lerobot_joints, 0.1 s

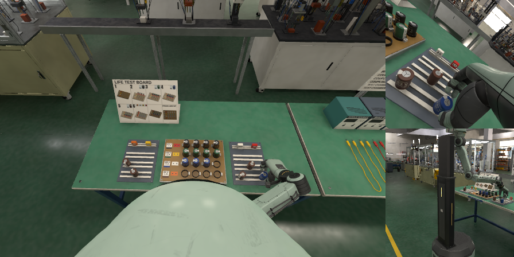R joints 61 14 77 33 -73 -65, 430 -399 74, 0 0 -100, 100 -3 0, 45, tips 20 24 148, 31 88 150, 8 88 150, -14 48 80. Torso joints 809. Base. Head 0 55. Camera 102 0 978, 57 0 -82, 0 -100 0
{"j1.pos": 61.4, "j2.pos": 13.6, "j3.pos": 77.1, "j4.pos": 33.0, "j5.pos": -73.2, "j6.pos": -64.7, "grip.pos": 39, "thumb_x.pos": 19.6, "thumb_y.pos": 24.2, "thumb_z.pos": 148.3, "index_x.pos": 31.1, "index_y.pos": 88.1, "index_z.pos": 149.9, "middle_x.pos": 8.0, "middle_y.pos": 88.0, "middle_z.pos": 149.9, "ring_x.pos": -13.6, "ring_y.pos": 48.0, "ring_z.pos": 79.6, "t1.pos": 809.1, "forward.pos": 0.0, "left.pos": 0.0, "turn_left.pos": 0.0, "pan.pos": 0.0, "tilt.pos": 55.0}

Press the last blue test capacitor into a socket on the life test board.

{"j1.pos": 61.4, "j2.pos": 13.7, "j3.pos": 75.1, "j4.pos": 33.3, "j5.pos": -71.6, "j6.pos": -65.8, "grip.pos": 39, "thumb_x.pos": 19.6, "thumb_y.pos": 24.0, "thumb_z.pos": 148.3, "index_x.pos": 31.1, "index_y.pos": 87.7, "index_z.pos": 149.9, "middle_x.pos": 8.0, "middle_y.pos": 87.3, "middle_z.pos": 149.8, "ring_x.pos": -13.6, "ring_y.pos": 48.6, "ring_z.pos": 79.3, "t1.pos": 809.1, "forward.pos": 0.0, "left.pos": 0.0, "turn_left.pos": 0.0, "pan.pos": 0.0, "tilt.pos": 55.0}
